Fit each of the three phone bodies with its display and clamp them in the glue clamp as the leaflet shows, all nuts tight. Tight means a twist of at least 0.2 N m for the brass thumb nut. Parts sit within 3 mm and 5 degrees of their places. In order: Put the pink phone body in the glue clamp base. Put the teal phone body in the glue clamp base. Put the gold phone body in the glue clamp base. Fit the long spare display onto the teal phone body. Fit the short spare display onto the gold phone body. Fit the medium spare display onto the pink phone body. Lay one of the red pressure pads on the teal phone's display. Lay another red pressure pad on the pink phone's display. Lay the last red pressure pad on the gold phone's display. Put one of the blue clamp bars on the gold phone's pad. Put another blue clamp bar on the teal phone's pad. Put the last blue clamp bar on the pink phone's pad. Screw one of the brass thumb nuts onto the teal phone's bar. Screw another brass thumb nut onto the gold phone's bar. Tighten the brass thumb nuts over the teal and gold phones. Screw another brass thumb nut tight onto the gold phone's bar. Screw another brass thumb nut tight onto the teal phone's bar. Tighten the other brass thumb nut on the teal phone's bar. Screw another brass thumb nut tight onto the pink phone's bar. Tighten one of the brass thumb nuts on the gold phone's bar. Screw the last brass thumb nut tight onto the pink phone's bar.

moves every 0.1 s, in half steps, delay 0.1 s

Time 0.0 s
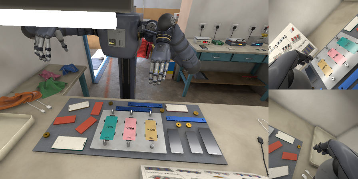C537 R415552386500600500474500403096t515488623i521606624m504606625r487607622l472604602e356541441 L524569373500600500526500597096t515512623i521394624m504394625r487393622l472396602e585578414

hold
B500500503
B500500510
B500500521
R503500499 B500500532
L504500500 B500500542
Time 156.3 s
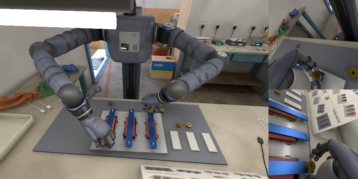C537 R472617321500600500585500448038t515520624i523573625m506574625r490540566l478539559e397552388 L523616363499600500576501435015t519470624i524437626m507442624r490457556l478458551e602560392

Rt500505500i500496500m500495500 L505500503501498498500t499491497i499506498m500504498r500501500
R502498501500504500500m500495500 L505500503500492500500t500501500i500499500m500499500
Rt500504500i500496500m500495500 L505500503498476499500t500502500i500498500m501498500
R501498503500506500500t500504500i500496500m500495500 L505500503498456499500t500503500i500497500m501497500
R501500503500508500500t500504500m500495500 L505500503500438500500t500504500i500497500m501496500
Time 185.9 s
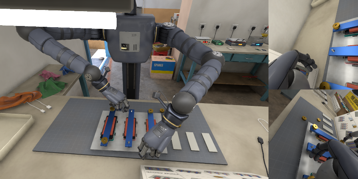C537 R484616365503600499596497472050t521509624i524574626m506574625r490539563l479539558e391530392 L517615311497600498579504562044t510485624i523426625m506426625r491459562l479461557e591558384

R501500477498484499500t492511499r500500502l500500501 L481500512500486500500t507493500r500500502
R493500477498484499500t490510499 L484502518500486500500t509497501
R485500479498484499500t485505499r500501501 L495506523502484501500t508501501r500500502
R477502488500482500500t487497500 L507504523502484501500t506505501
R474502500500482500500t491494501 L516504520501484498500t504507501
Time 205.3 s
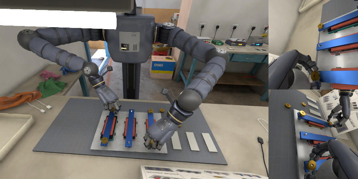C537 R474617366500600500583500444039t516520624i524576625m507574624r490541560l478540555e381541399 L523616319500600500590500544021t515471624i524435625m506436626r490460566l479461560e597556387

R499498497500446500500m500498501e510490492 L499500502500526500500t502480493i498510497m500510496r500500498l500500498
R500498500500446500500m500496500l501500502e499532497 L497500501500524500500t503468485i497517494m499517492r500500497l501500497
R499500502500446500500m500496500r500500502e496560500 L497498501500524500500t504465483i497520493m499518491r500500497
R498500503501460498500l500500502 L499498502500530500500m499517492r500500497l501499497
Rr500501501 L497498501500536500500r500500497
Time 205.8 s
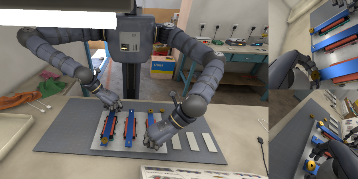C537 R474617365499600499600501490039t515520624i524574625m506574625r490539565l479540558e383542398 L523616319500600500598500521016t516468624i523435625m506438624r490460563l479461557e593558385

L496498502500540500500t502466484m500515493r500500497l500500498
L498498503500540500500i499521492r500499497l500500498
R502500501l501499501 L500498504500540500500t498466483l500500498
L500500504501540498500e455494478
L500500504501542498500t496467484i496519493r500499498l500499498
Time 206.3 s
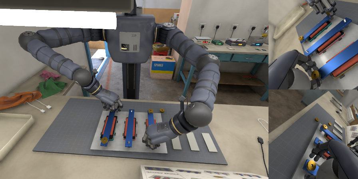C537 R474617365500600500600500498038t515520624i524574625m506573625r490540566l478539559e383544398 L523616319499600499599501487013t521467623i525436625m504441624r490459559l479460553e584560381

L500498504501542498500
L498498506500542500500t493468484r500499498
R499498502 L498500506500542500500
L500498507501530498500t489469484i497521492m502510495r499499499l500499499
hold
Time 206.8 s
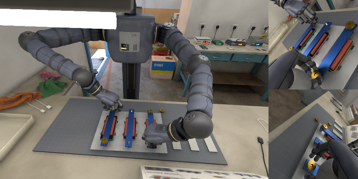C537 R474617365500600500600500498038t515520624i524574625m506573625r490540566l479539560e383544398 L522616318498600500588501452011t526465623i523435625m504444623r490458556l478459551e570559376

Lt485469484m501508495
hold
Lt483468484m501507496
hold
hold
R501498506
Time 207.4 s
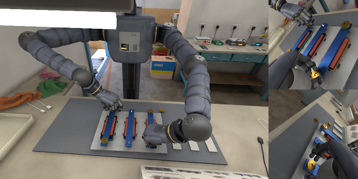C537 R474617365500600500600500498038t515520624i524574625m506573625r490540566l479539560e383544398 L522616318499600500586501448010t526465623i523435625m504444623r489457556l478458551e567559375

R502496508
hold
hold
R501498503m500499500 Lt488471486i498519493
R502498501500502500500t500504500i500496500m500495500 L504496509t495487496i500509498m501503499
R502498501500504500500 L504494509t500501500i500499500m500499500
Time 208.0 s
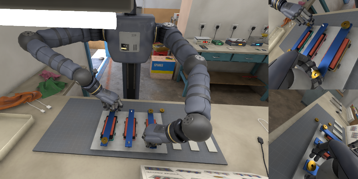C537 R474617365500600500600500498038t515520624i524574625m506573625r490540566l479539560e383544398 L522616318499600500586501448011t527465623i523435625m504444623r489457556l478458551e567559375

R501498503499506502500i500496500m500495500 L504490509501504498500t499502500i499498500m500498500
R501496506497508501500t500503500i500496500m500495500 L504482509t498502500i499497500m500496500
R501496506498510499500t500503500m500495500 L504474509t498503500i500496500m500495500
R500498504500522500500t500503500i500497500m500495500 L505478508t495510501i500491500m501487500r500502502l500501501
R501500503500536500500t500503500i500496500m500495500 Lt492511501i501494500m501487501r500502506l501502505
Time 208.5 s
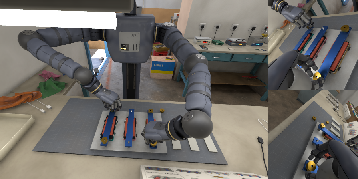C537 R474616366500600500599500490025t515526624i524567625m506564625r490540566l479539560e383543398 L522613319499600500585501447020t526470623i523430625m504439624r489458556l478458551e568557375

R501500498500542500500t500503501m501500500 Lt492508501i501498500m502491501r500500505l501501504
R498500499500542500500t500504500i500496500m500500499 L497502498t494503500m501496501r500500503l501502504
R497500501500542500500t500499500i500496500 Lt496501500r500500502l501502503
R499500502500544500500i500499501 Lr500500502l501501503
R500500500500544500500t502515496i499495498m500492497r500500499l500500499 Lm501500500r500500502
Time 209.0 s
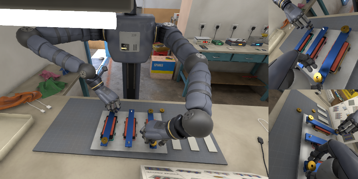C537 R474616366500600500589500454021t515527625i524563625m506565625r490540566l479539560e381540400 L522613319500600501585501447038t516479624i524427625m506427625r490459562l479461557e568557375

R500500500500544500500t503529490i498489495m499486494r500500497l500500497 Lr500500502l500500502
R501500498500544500500t504537484i497483493m499481492l501500497 Lr500500502
R499498497500542500500t503528489i498488496m499485494r500500497 Ll500500501
R500498496498542499500t502526489r500500497l501501497 L503500499r500501501
R500498496500542500500t501529487i497487495m500482492 L503500499r500501501
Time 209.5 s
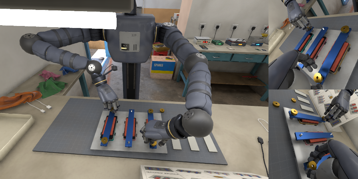C537 R475616366500600500564500423015t517533624i524561625m505564625r490540562l479539556e381547400 L522613319500600500585501447038t516480624i524427625m507427625r490459565l479461559e568557375

R498500496500544500500t501533485i497486494m500481491r500500497l500500498
R498500496499544502500t501534484i497485494m500480490r500500497l500500498
R498500496499542502500i497486494l500500498e526510478
R498500496500542500500r500501498l500501498
R495500497500544500500
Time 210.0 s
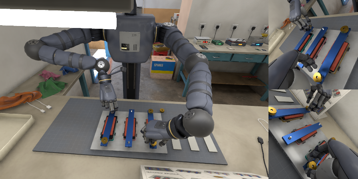C537 R475616366500600500530499405013t517533624i524559624m506564625r491540558l479540553e386553396 L523613319500600500585501447038t516480624i524427625m507427625r490460566l479461559e568557375

R494500498501540503500
R496500500501526503500t500534483i497487495r499501499l500501499
hold
R493500500 L496498500
Rr500502499
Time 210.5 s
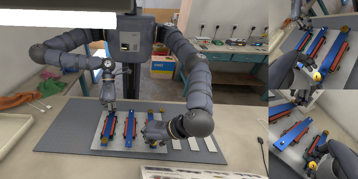C537 R475616366500600499507499400013t517533624i524560624m506564625r490541557l478541551e392556392 L523613319500600501585501447038t516480624i524427625m507427625r490460566l479461559e568557375

hold
L499500502
hold
R494500498t499518494i498493498m500489496 L504494509500498500500
R494500498502498501500t500499500i500499500m500499500 L508486521500494500500
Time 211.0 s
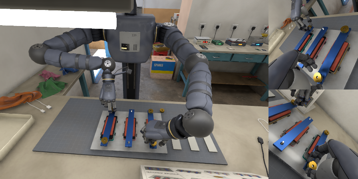C537 R475616366500600499507499400013t517533624i524560624m506564625r490543556l478541551e392556392 L523613319500600501585501447038t516480624i524427625m507427625r490460566l479461559e568557375

R494500498502486501500t500499500i500501500m500501500 L518482542500488500500e587492524
R496500500502468501500t500498500i500502500m500503500 L525482565500482500500
R494500501502450501500t499498500i500503500m500504500e462474526 L531484586500476500500
R496502502502428501500t498492500i500508500m500508500r500499502l500499501 L535490598500474500500
R497502501500412500500t497489500i500512500r500497504l501497503e453460537 L537496602502472501500
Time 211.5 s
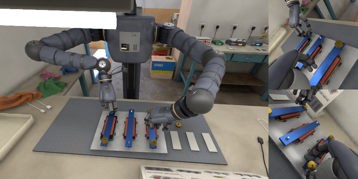C537 R474616365500600500534500406023t518528624i525564625m506568626r490543556l478541551e388553395 L528608335500600500592500460038t516480624i524427625m507427625r490460566l479461559e591556383

R499500502500410500500t498492500i499509500r500499505l500498505 L536500596502474501500
R500498500501414498500t499497500i499503500r500499503e489434510 L534504588502476501500e547500542
R501498498501426498500r500500502l500500502 L530510576502480501500e565494570
R499498497501438498500r500500502l501500502 L528514565501482503500e553490562
R499498497501444498500r500500502 L525516561501484503500
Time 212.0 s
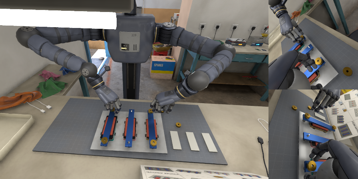C537 R474617366499600500589501453039t516520624i524573625m506573625r490541561l478539556e382539399 L537610358500600500598500481038t516480624i524427625m507427625r490460566l479461559e614555403

R499498497499458497500r500500502l501500502 L524524560500482500500
R501498498r500500502l500500502 L525538565500482500500
Rr500500502 L520544555500486500500
Rr500500502l500500501 L512544534500492500500
R500500500 L506532513502496501500
